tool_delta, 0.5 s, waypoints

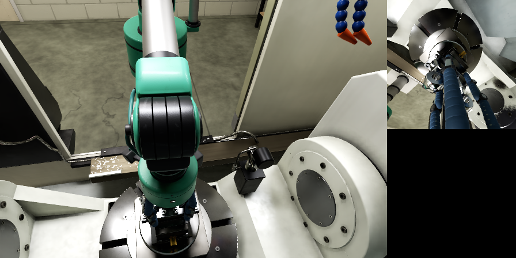R -20 534 200, 0 100 0, 20 0 -98, 70. Camera 957, 5 77 64, 100 -6 0

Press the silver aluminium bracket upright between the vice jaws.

R499498502500500500488
